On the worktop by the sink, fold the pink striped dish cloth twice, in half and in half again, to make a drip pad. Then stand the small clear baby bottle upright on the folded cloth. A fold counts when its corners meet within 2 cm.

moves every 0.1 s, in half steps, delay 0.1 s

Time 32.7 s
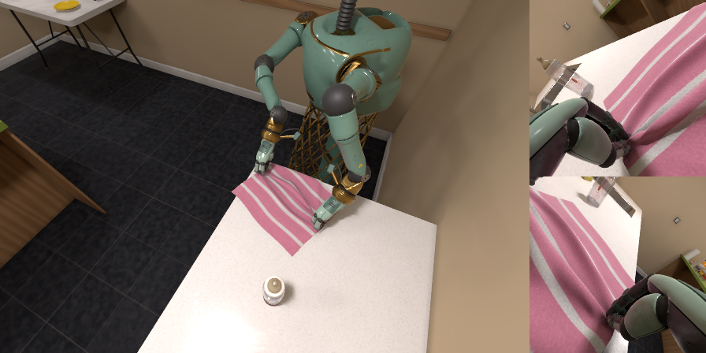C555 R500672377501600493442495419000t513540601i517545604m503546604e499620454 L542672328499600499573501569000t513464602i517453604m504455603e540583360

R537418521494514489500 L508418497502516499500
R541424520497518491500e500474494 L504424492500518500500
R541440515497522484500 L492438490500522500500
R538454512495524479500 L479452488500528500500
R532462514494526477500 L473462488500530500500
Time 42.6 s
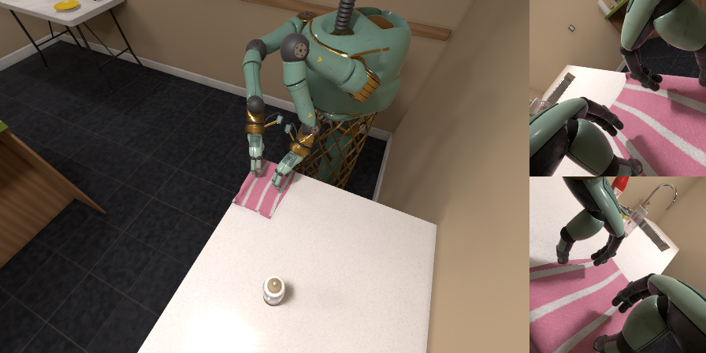C555 R495668379507600495484496401043t512511604i518567605m503567605e494609457 L515669364497600497565504576043t513489604i518433605m503433605e520577399

hold
hold
hold
hold
R503500503 L498502501
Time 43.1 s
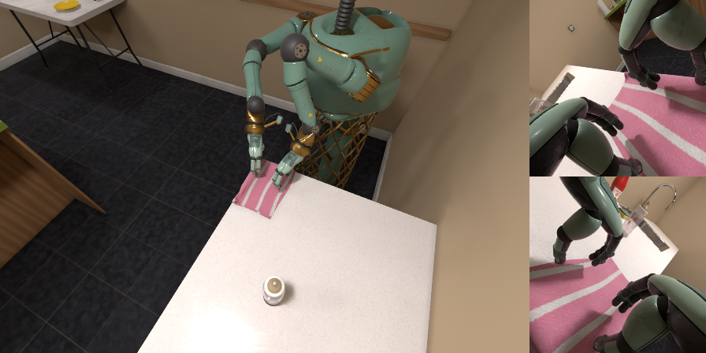C555 R495668379506600495484496401043t512511604i518567605m503567605e494609457 L515669364497600497565504576043t513489604i518433605m503433605e520577399

hold
hold
hold
R502500506 L501500504
Re505502496 Le494504494
R504500505e506498494 Le489504491
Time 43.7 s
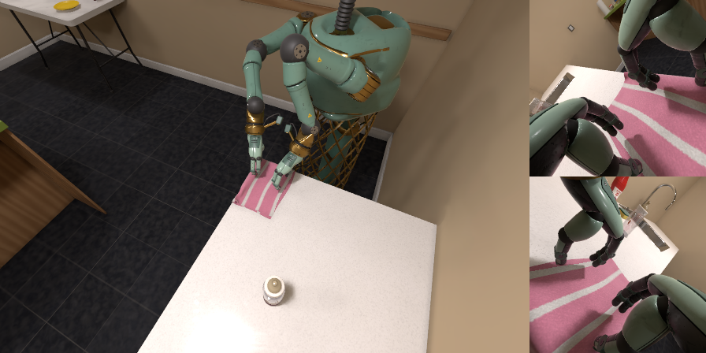C555 R495668379506600495484496401043t512511604i518567605m503567605e494609457 L514669364497600497565504576043t513489604i518433605m503433605e520578399

Re508496493 Le487504492
R504500505e508496493 Le489504493
Re506496494 L503498501
R504498505
hold
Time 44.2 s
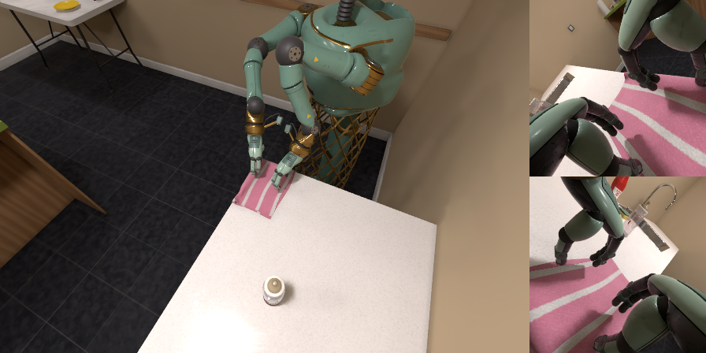C555 R495668378506600495484496401043t512511604i518567605m503567605e496607456 L514669364497600497565504576043t513489604i518433605m503433605e517578398

L501500504
hold
hold
R504508507 L508506512e498506494
R505516509 L514514523500498500500e497510486
R505518509 L515516525e496512489
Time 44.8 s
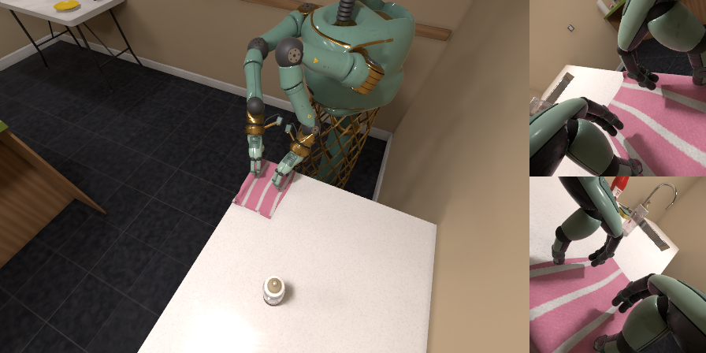C555 R495669379506600495484496401043t512511604i518567605m503567605e496607456 L515670365497600497565504576043t513489604i518433605m503433605e517579397

R503514509 L512512521500498500500e497512492
L506506513e499506496
hold
L503500503
hold
hold
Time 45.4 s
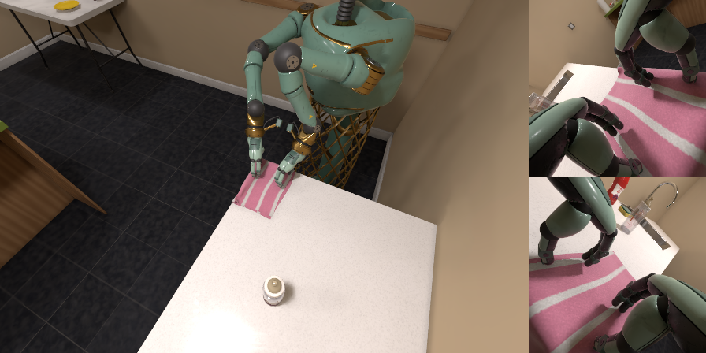C555 R495672379506600495484496401043t512511604i518567605m503567605e496609456 L517672368498600497564504577043t513489604i518433605m503433605e516581396

hold
hold
R506498506
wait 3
R504500505 L501502504
R504504505 L501506504
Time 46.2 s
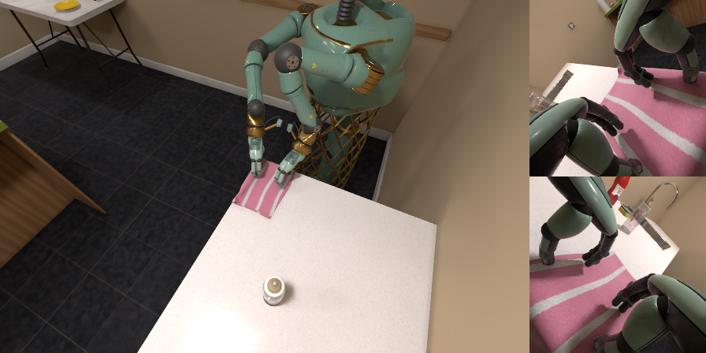C555 R495672379506600495484496401043t512511604i518567605m503567605e496609456 L517672368498600497564504577043t513489604i518433605m503433605e516581396

R504508507 L501508504e502504480
R504508507 L501508502e503504478
R504508505 L503508501e501506485
R504508505 L503508503
R504508505 L501508504
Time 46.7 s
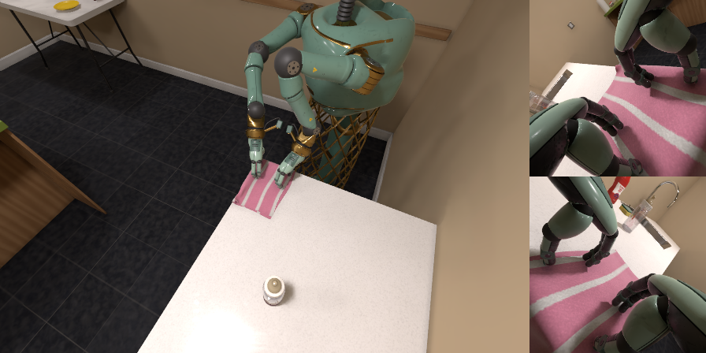C555 R495674380506600495484496401043t512511604i518567605m503567605e496610456 L517674368498600497564504577043t513489604i518433605m503433605e516583393

R504506505 L501508504
R504496505 L501500502t500500501
Lt500501501
L500500500
hold
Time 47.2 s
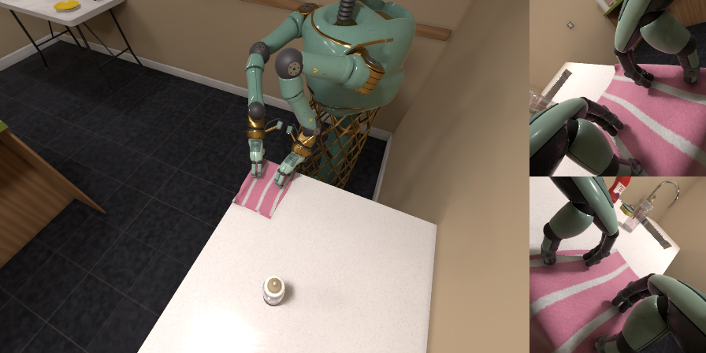C555 R495675380506600495484496401043t512512604i518567605m503567605e497611456 L517675369498600497564504577043t513489604i518433605m503433605e516583392

L503500503
hold
hold
R504500505
R504502505 L503504503
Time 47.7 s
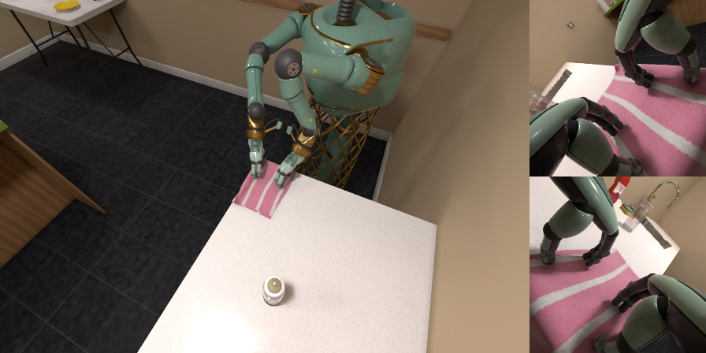C555 R495675380506600495484496401043t512511604i518567605m503567605e497611456 L517675369498600497564504577043t513489605i518433605m503433605e516583392

R504502505
R504502505 L501504502
R504504505
Rt501502500m500499500 Lt500499500i500501500m500501500
R503504503t501505500i500498500 Lt500498500
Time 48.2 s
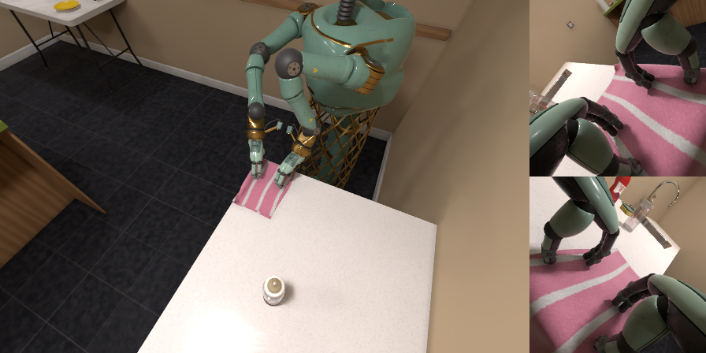C555 R495675380506600495484496401042t512512604i518567605m503567605e497611456 L517675369498600497564504577042t513488605i518433605m503433605e516583392

Rt502512499i500493500m500496500 Lt500491499i500506499m500503499
Rt502520497i500488499m500494499 Lt500496500i500502500m500502500
R501506502t502521496i500487498m500493499 Lt501489498i500507499m500504499
Rt501513497m500493499 L500504500t501497500i500502500m500501500
R501502502501500502500t500503500 L500506500t500502500i500499500m500501500
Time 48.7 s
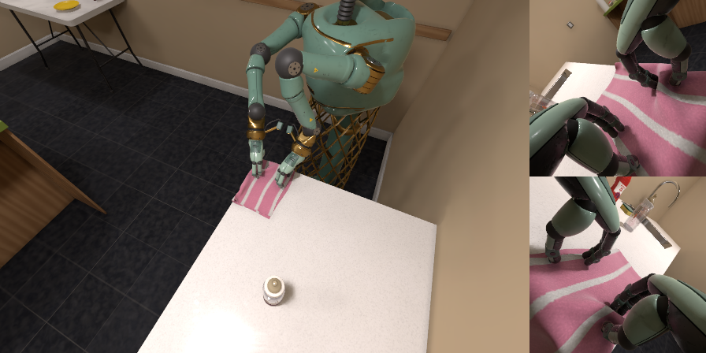C555 R495676380506600495484496401014t514531602i518554604m503561604e497612455 L517675369498600497564504577032t513482604i518439605m503436605e516583392

R501504504t499497502i500500501 Lt500505501i500497501
Rt499495502i500502501m500498501 Lt500505501
R504504505t499495501i500502501 L503504501t500505501
Rt499495502 Lt500506501
R502506506t499495502
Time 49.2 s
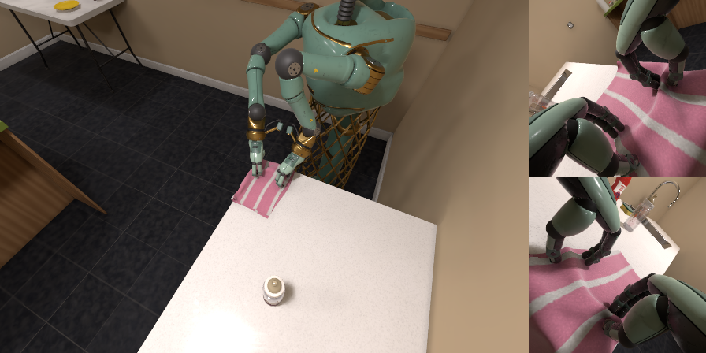C555 R495676379506600495484496401012t513530602i518554604m503557604e497611455 L517675368498600497564504577034t513483604i518436606m503436605e516583392

Ri500502501 L501502504t500505501i500501500
Rt499494502m500500501 L501504504t500499500i500503499m500501500
Rt499492502i500503501m500502501 Lt501489498i500508498m500503499
R502506506t499489502i500504501m500503501 Lt500498500i500503500m500503500
R502506506t499489501i500505500 Lt500495500i500503500m500502500
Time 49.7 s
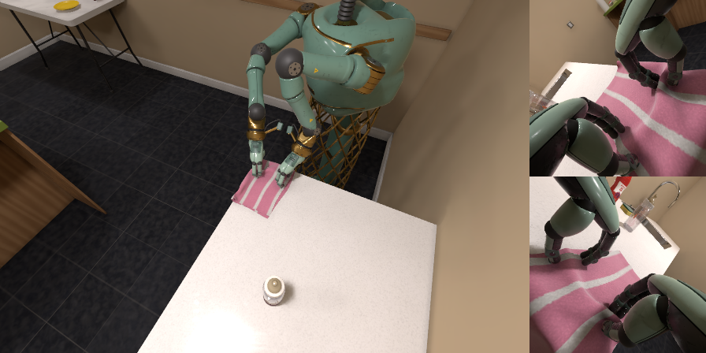C555 R495675379506600495484496401014t513530603i518556605m503557605e497612455 L517675369498600497564504577027t513480604i518441604m503438604e516583392

Rt499488501m500503501 Lt501490498i500506499m500504500
R502506506t500488502i500503500 Lt501482495i500512497m500506498
Rt500488502i500501500m500503501 L500504500t501486496i500509498m500506499
Rt500488501 Lt500495499i500503500
Rm501503501 Lt500503502i500499501m500501501
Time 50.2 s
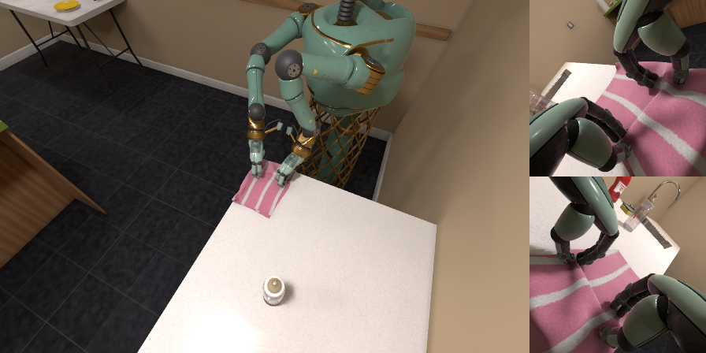C555 R495675379506600495484496401025t513522604i518560605m503559605e497611455 L517676368498600497564504577005t514465600i518451603m503445603e516584392

R503504508t499489501 L503502503t499505502i500498501
L501504504t499505502i500498501
Rm500502500 Lt499505502
R504506505t500503500i500497499m499498499 Lt500506502i500498501m500500501
Rt501512498i500493498m499495498 Li500498501
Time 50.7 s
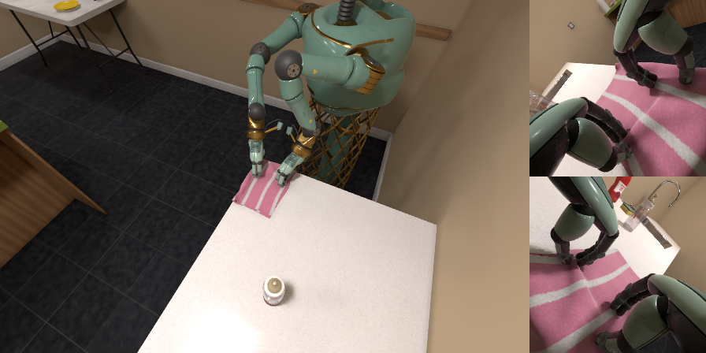C555 R495675379506600495484496401031t512516604i518560605m504561605e497611455 L517675368497600496564504577009t513468602i518449604m503445604e516584392

Rt502519496i499489497m500493498
R501506504t502519495i499490497m500494498
Rt501514496i500492498m500495499 L503506501t500505502i500498501
Rt501508497i500494499m500495499 Lt500506502i500497501m500499501
R503504503t500504499i500496500m500496500 Lt499507502i500496501
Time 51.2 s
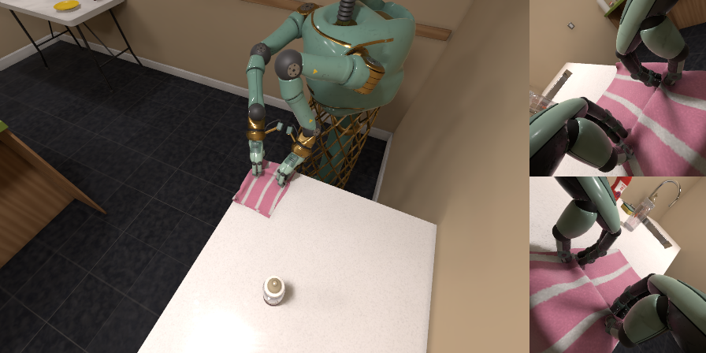C555 R495676380506600495484496401003t514536600i517548602m503553603e497612455 L517675368497600497564504577011t513470603i517448605m503445605e516584392

Rt500500501i500498501m500498501 L503504503t499508501i500495500m500498500
R502504506t499498502i500500501 Lt499509501m500498500
Rt499496502 Lt499507501i500498500m500500501
R502506506t500502500i500498500m500497501 L501506502t500500501i500502500m500501500
Rt499500500i500499500m500498501 Lt501492498i500508498m500504499
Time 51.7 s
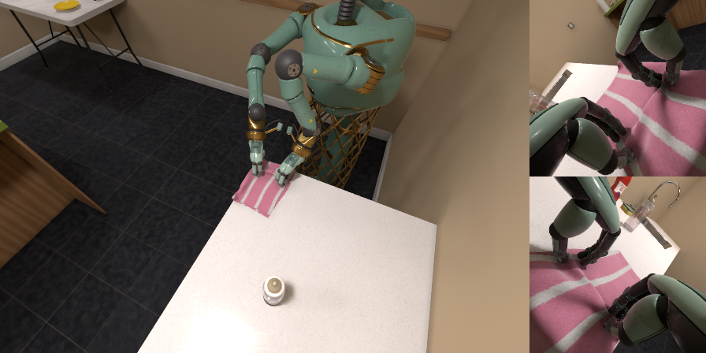C555 R495676379506600495484496401003t514534602i517547603m503551603e497612455 L517675369497600497564504577017t513474603i517444605m504444605e516584392

Rt499498501 Lt502484496i500512497m500506498
R502506506t499497501i500501501 L500504500t502484495i500511497
Rt500503499i500497499m500498500 Lm500504499
Rt501510496i500493497m500496499 L503504503t501490496i499507497m500504499
Rt501512496i500492497m500495499 L503504503t501490496i499508497m500504499
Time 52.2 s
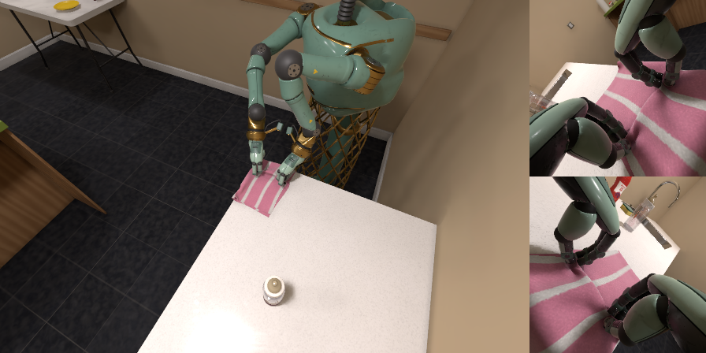C555 R495676379506600495484496401001t514534602i517546604m504549603e497612455 L517676368497600497564504577001t514464601i518452604m504450603e516584392

hold
Lt501490496i500509497
Rt501512495i499490496m500496499 L503506501t501489496m500503499
R502504506m500495499
Li499510497m500504499
R501506504t501513495 L501504502
Ri499489496 Lt501489495
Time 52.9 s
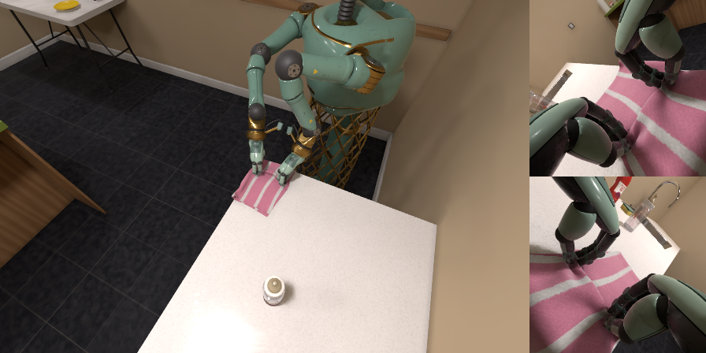C555 R495676380506600495484496401000t514535602i518547604m503546604e497612455 L517675369497600496564505577000t514463602i518452604m503451603e516584392

Lt501488495i499511496
Rm501496499 Lm501504499
L503506501t501487495
Rt501514494
Ri500488495m500496498
hold
R501500502500500500500 Lt501486494i500512495
R501498504t500509497i500492498m500498500
R502498506t499497500i500502500m500505501
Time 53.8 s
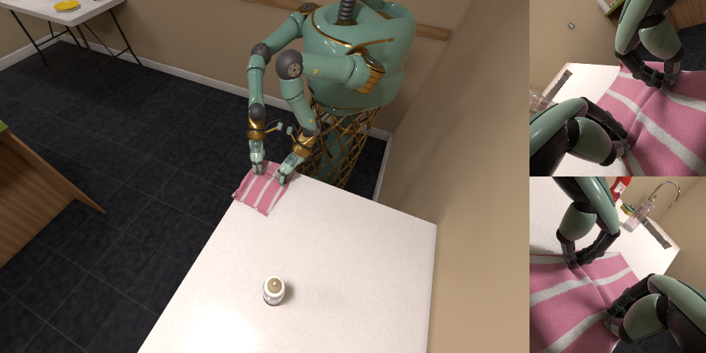C555 R495675380506600495484496401000t514535603i517546604m504545604e497612455 L517675369497600496564505577000t514464602i517452605m504452604e516584392

R504496505t499490502i500507501m500509502 Lm500504498
R504496507t498489502i500509501m500509501
hold
R504498507t500496500i500503500m500502500
Rt500499500
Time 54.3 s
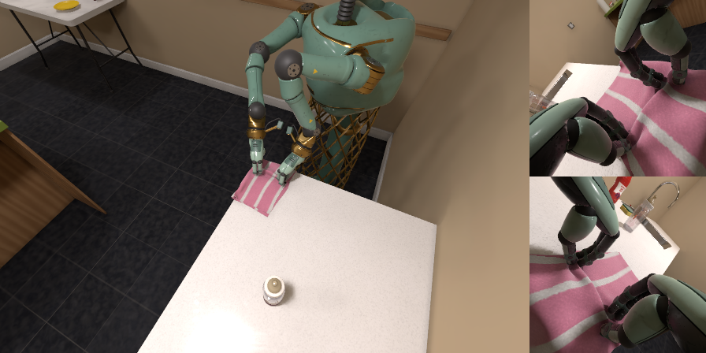C555 R495675380506600495484496401017t513525605i518554606m504554605e496610456 L517675368497600496564504577000t514464603i518452605m504453604e516584392

Ri500499500
hold
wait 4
R503502501
hold
hold
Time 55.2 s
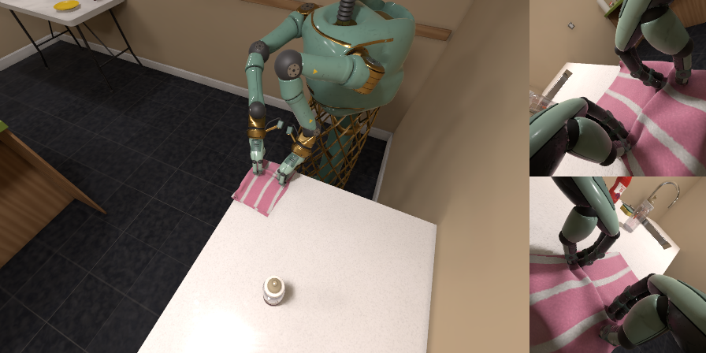C555 R496675380506600495484496401018t513524605i518554606m504555605e496610456 L517675368497600496564504577000t514464603i518452605m504453604e516584392

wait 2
R501502504
R503504503
R503506503t500502500i500498500m500499500
Rt500505499i500496499
Rt501512497i500492498m500496499
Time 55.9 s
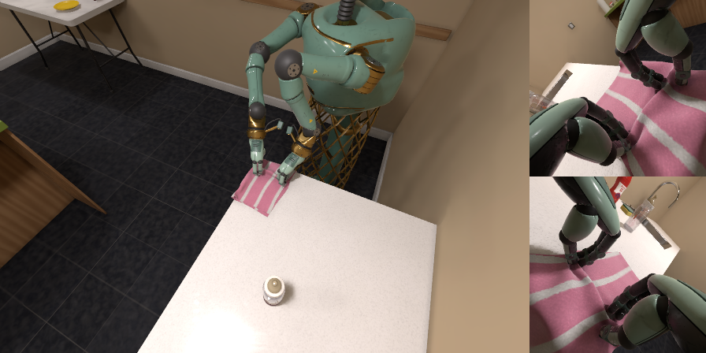C555 R496675380506600495484496401017t512524605i518553606m504554605e497611456 L517675369497600496564505577000t514464603i518452605m504453604e516584392

Rt502519493i499488495m500493497
Rt502518493i499489495m500493497
Ri500492497
R501504504m500497499
hold
R501504504i499491497m500497500
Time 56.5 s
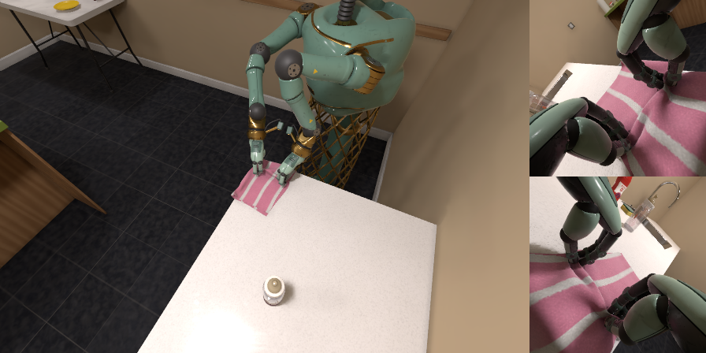C555 R496676380506600495484496401000t513535602i518546604m504549603e497611456 L517675368497600496564505577000t514464603i518452605m504453604e516584392

R501506504
Rt501511496
R501506504502500499500t501512495i499491496m500496499
Rt502513495i499490496
hold
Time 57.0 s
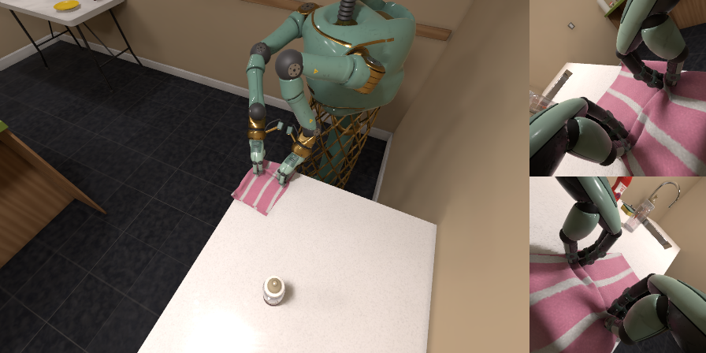C555 R496676380506600495484496401000t513535602i517546604m503548603e497611456 L517675369497600496564505577000t514464603i518452605m504453604e516584392

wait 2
R501500504t502513495
R501496504t501507498i500495498m500499500
R501492504t500496501i501503500m500504501
R503488503t500490502i501506501m500506502
R504486505t500485502i500511501m500510501
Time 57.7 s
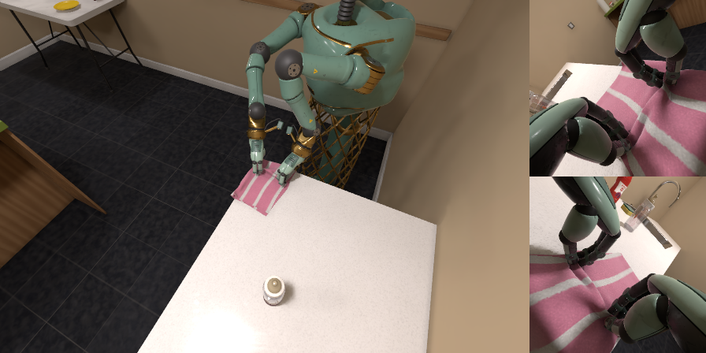C555 R496675380506600495484496401000t513535603i517547604m503548604e497611456 L517675368497600497564504577000t514464603i518452605m504453604e516584392

R505488509
R505496509t500493500
R506504506t500498500i500502500
R504508505
R503510503
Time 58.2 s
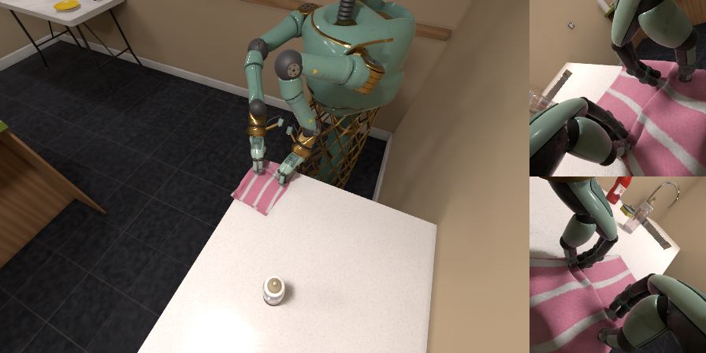C555 R496673381506600495484496401025t513521604i517558605m503558605e495609457 L517675368497600496564504577000t514464603i518452605m504453604e516584392

R503508503
hold
hold
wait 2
R503502503
R503504503
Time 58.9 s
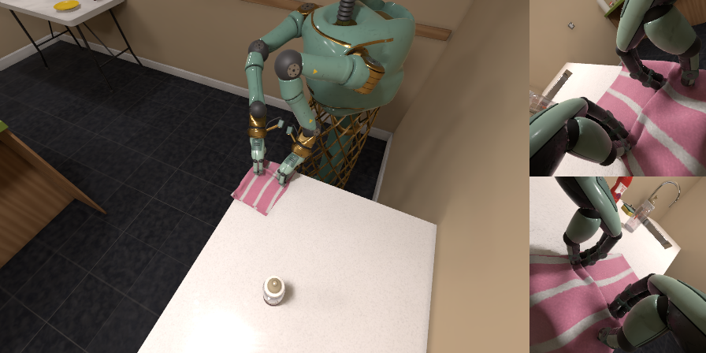C555 R496675381506600495484496401025t513521604i518558605m503558605e496610457 L517675368497600496564504577000t514464603i518452605m504453604e516584392

hold
R503502503t500502500i500499500
R503504501t501509498i500494499m500498499
Rt501516495i500490497m500495498
Rt502520493i500488496m500493498
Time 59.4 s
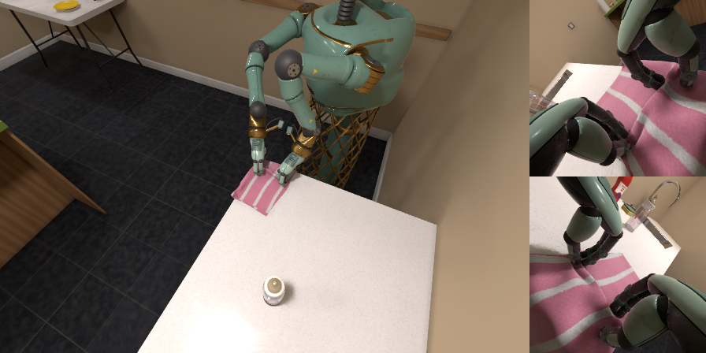C555 R496675381506600495484497401018t513525604i518555605m503557605e496610456 L517675369497600496564505577000t514464603i518452605m504453604e516584392

R501502502t501515495
R501502502i500495499
R503502501i499495499m500497500
R503504503t500507498i499493499
Rt501508497i499492498m500497500
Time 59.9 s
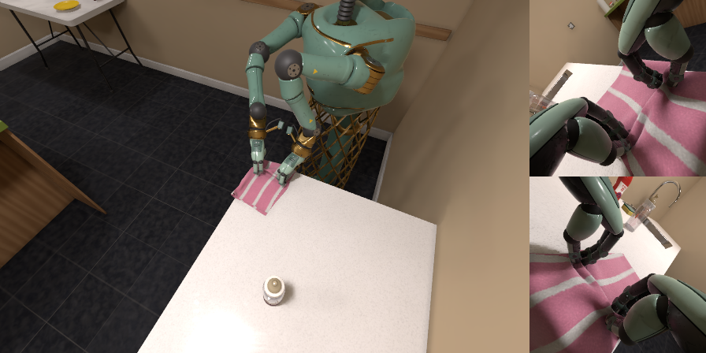C555 R496676381506600495484496401000t514537601i517549603m503551603e496611456 L517675368497600496564505577000t514464603i518452605m504453604e516584392

Rt501509497m500497500
R501506504t501510496i500491497m500496499
hold
Rm501496499
Rt501511496
hold
Ri499490496m500496499
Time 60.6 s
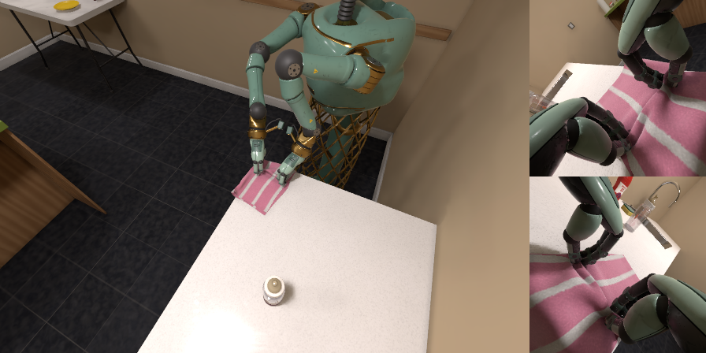C555 R496676381506600495484496401000t514537602i518548604m504549603e496611456 L517675369497600496564505577000t514464603i518452605m504453604e516584392

R503504503
Rt501511495
Rm500496499
hold
R501506504
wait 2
R501498504t501511495
R501496504t500506498i500493498m500499500
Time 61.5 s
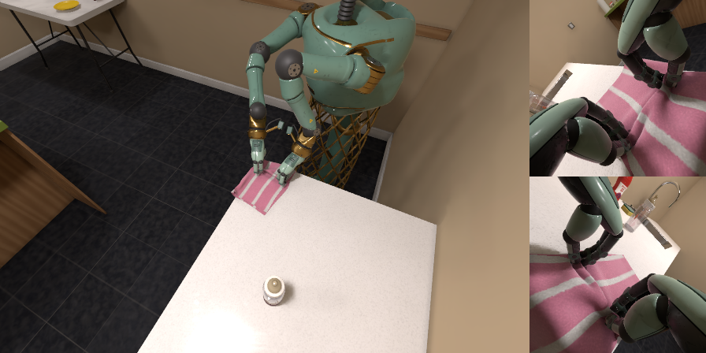C555 R496676381506600495484496401000t514537602i517548604m504548604e496611456 L517675369497600496564505577000t514464603i518452605m504453604e516584392

R503492503t499495501i501500500m500503501
R503488503t499488502i501505501m500506501
R502486506497502503500t499482502i500511501m500511501
R503488509493502504500i500510501m500508501
R504496511491502505500t500492501i500506500
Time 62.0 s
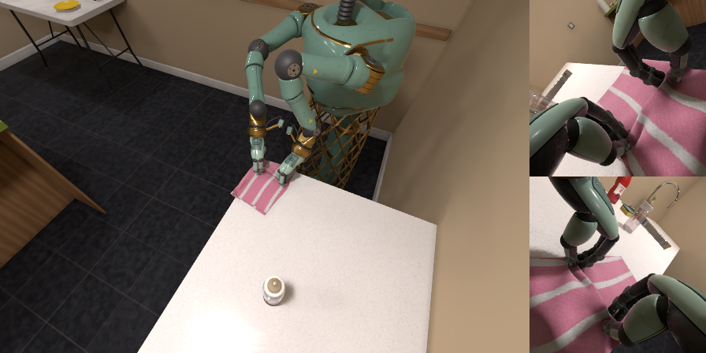C555 R496673381505600494483495401013t513528604i518553605m504554605e495608457 L517675368497600497564504577000t514464603i518452605m504453604e516584392

R506502511491502503500i500501500
R504508507494502502500
R506512504
R503508503t500501500
hold
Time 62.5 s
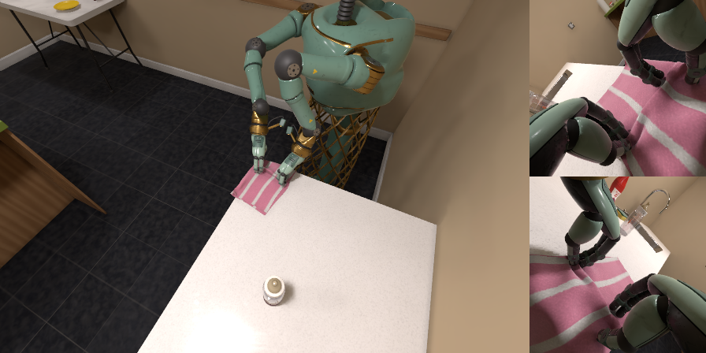C555 R496674382502599489482489402026t513519605i518558605m504558606e493609460 L517675368497600496564504577000t514464603i518452605m504453604e516584392

hold
hold
R503502501
R503506501
R503506503
R503506503
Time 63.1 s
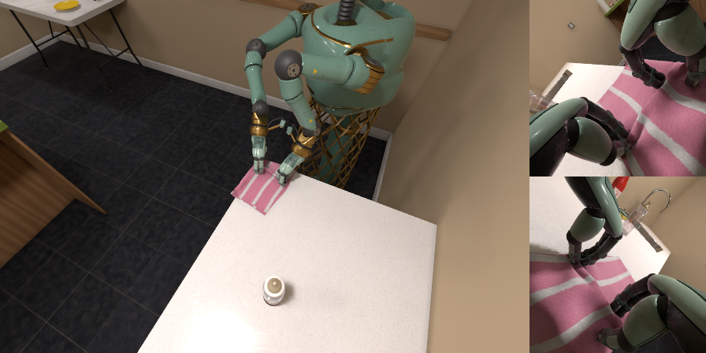C555 R496675382502599489482489402026t513520604i518558605m504558606e494610459 L517675369497600496564505577000t514464603i518452605m504453604e516584392

R503508501
Rt500502500i500497500m500497500
R500506500t501507499i500495499m500497499
R499506498t502514496i500490497m500494498
R499506496t502520494i499487496m500493497
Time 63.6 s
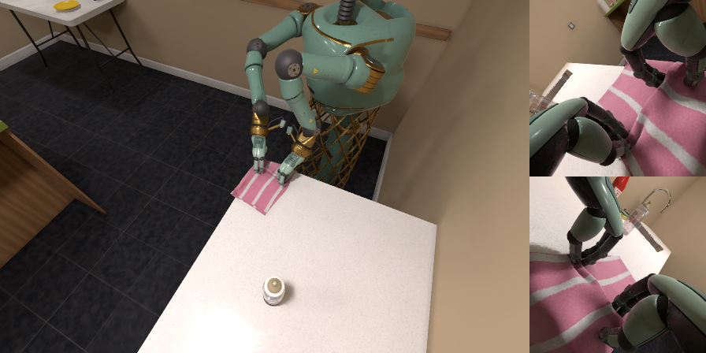C555 R496675382502599489482490402015t513527603i518553604m504555605e494610459 L517675369497600496564505577000t514464603i518452605m504453604e516584392

hold
R501500497m500496499
R501502497t501508497i500493498m500497500
Rm500497500
R501504502t501509497i500492498m500497500
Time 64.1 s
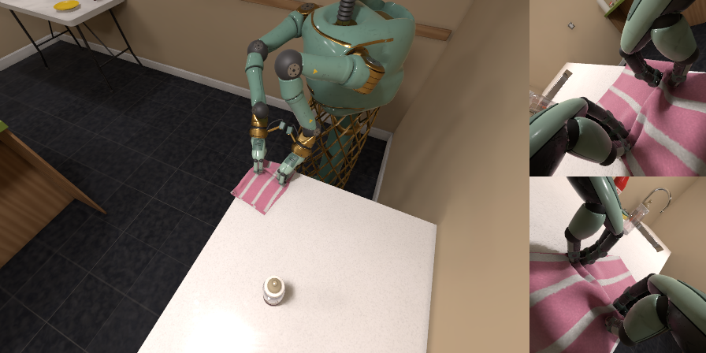C555 R496676381502599489482489402000t513536601i517548603m504549603e495610458 L517675369497600496564504577000t514464603i518452605m504453604e516584392

R501504502i500491497m500497499
Rt501510496m500497499
Rt501511496i500490497m500496499
R503506501
hold
R503506503500500500500t501512495i499489496m500496499
hold
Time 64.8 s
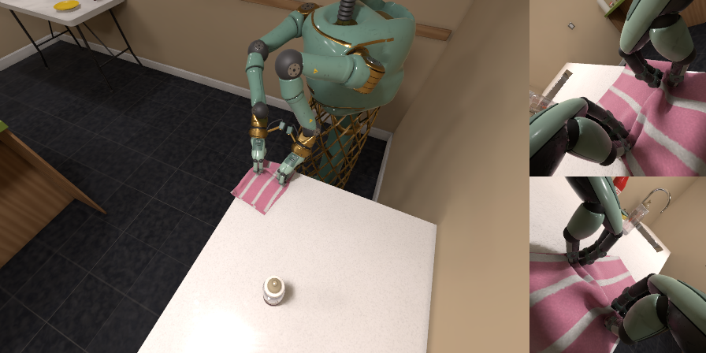C555 R496676381502599488482489402000t514536602i518547604m503547604e495610458 L517675369497600496564505577000t514464603i518452605m504453604e516584392

hold
R501488496501502504500t501513495 L498490494506502494500
R499468490501506510500m501495499 L494470487513506487500
R498448482500506513500m501496498 L493450479512506485500m500503499
R497432478496504512500t501514494i499488495m501495498 L493434475511504488500
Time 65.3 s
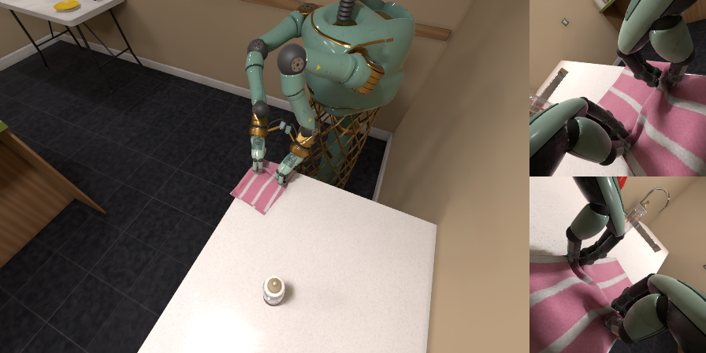C555 R495671379497599489480489403000t514536602i518547605m504546604e495606456 L515671366503600502566496575000t514463603i518452605m504454603e521573390

R496426476491500511500m500495498 L493426473
R493426475489498510500 L493424473500498500500
R490428472486498509500e507480489 L490428470499498503500
R489434468484498508500 L486434467496498506500
R486446467475496508500 L488444464487496511500
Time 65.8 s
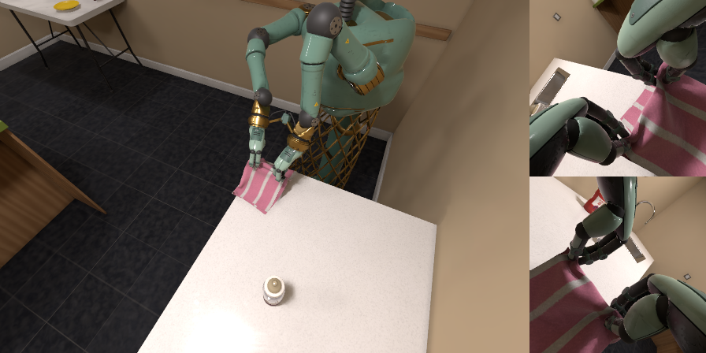C555 R492653371489598481482479404000t514536602i519547605m504546605e496598454 L513653359506600506566491575000t514463603i518452605m504455603e534557389

R486454467468496511500 L488452464477496514500
R486458467466498512500 L486456467474496515500
R487462468466498512500 L490462470474496515500
R491470474472498510500 L491468474477498514500
R495478480478498510500 L495476479480498511500
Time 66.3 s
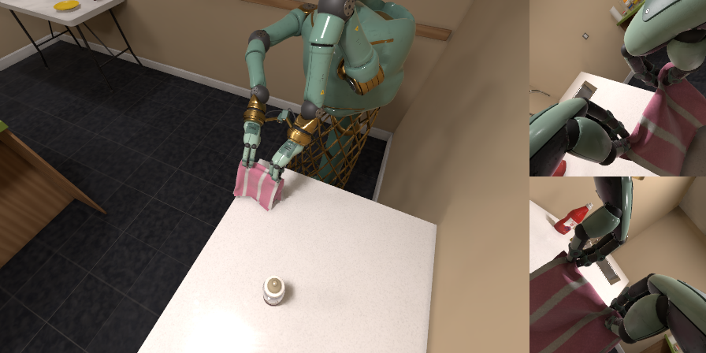C555 R487639358480586453488451414000t514536602i519547605m504546605e497602453 L509639347493599485563516576000t514463603i518452605m504455603e537552395

R499488490 L499486490
R503496501496500501500 L502496499497500503500
hold
R502500506498500501500
hold
